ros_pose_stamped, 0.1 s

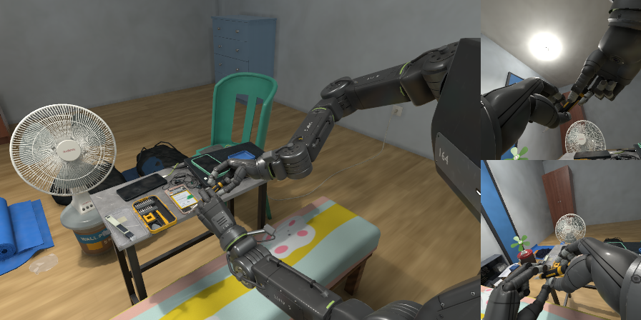R 548 -171 180, 66 49 -57, 67 -73 15, 28, tips 13 19 105, 20 60 105, 5 60 105, -8 34 56, -18 33 50. L 568 -149 163, 54 -82 -20, -42 -7 -90, 10, tips 14 -28 104, 20 -51 106, 6 -50 105, -9 -36 47, -18 -35 43. Camera 416 414 602, 11 -86 -50, -99 -12 0
right_pose: {position: {x: 0.5478, y: -0.1711, z: 0.1796}, orientation: {x: -0.811, y: -0.355, z: -0.453, w: 0.106}}
right_gripper: {position: 0.0283}
right_thumb: {thumb_x: 0.0127, thumb_y: 0.0188, thumb_z: 0.1046}
right_index: {index_x: 0.0199, index_y: 0.0597, index_z: 0.1053}
right_middle: {middle_x: 0.0053, middle_y: 0.0599, middle_z: 0.1050}
right_ring: {ring_x: -0.0083, ring_y: 0.0341, ring_z: 0.0557}
right_little: {little_x: -0.0178, little_y: 0.0331, little_z: 0.0502}
left_pose: {position: {x: 0.5681, y: -0.1487, z: 0.1627}, orientation: {x: -0.367, y: 0.681, z: -0.631, w: 0.060}}
left_gripper: {position: 0.0099}
left_thumb: {thumb_x: 0.0136, thumb_y: -0.0282, thumb_z: 0.1044}
left_index: {index_x: 0.0204, index_y: -0.0512, index_z: 0.1057}
left_middle: {middle_x: 0.0056, middle_y: -0.0503, middle_z: 0.1051}
left_ring: {ring_x: -0.0087, ring_y: -0.0360, ring_z: 0.0472}
left_little: {little_x: -0.0183, little_y: -0.0354, little_z: 0.0429}

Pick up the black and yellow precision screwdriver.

right_pose: {position: {x: 0.5479, y: -0.1711, z: 0.1797}, orientation: {x: -0.810, y: -0.355, z: -0.454, w: 0.106}}
right_gripper: {position: 0.0213}
right_thumb: {thumb_x: 0.0127, thumb_y: 0.0248, thumb_z: 0.1046}
right_index: {index_x: 0.0199, index_y: 0.0547, index_z: 0.1053}
right_middle: {middle_x: 0.0053, middle_y: 0.0549, middle_z: 0.1050}
right_ring: {ring_x: -0.0084, ring_y: 0.0341, ring_z: 0.0560}
right_little: {little_x: -0.0172, little_y: 0.0331, little_z: 0.0498}
left_pose: {position: {x: 0.5681, y: -0.1487, z: 0.1628}, orientation: {x: -0.367, y: 0.681, z: -0.631, w: 0.059}}
left_gripper: {position: 0.0000}
left_thumb: {thumb_x: 0.0156, thumb_y: -0.0399, thumb_z: 0.1006}
left_index: {index_x: 0.0190, index_y: -0.0443, index_z: 0.1037}
left_middle: {middle_x: 0.0052, middle_y: -0.0451, middle_z: 0.1030}
left_ring: {ring_x: -0.0090, ring_y: -0.0354, ring_z: 0.0468}
left_little: {little_x: -0.0180, little_y: -0.0354, little_z: 0.0429}
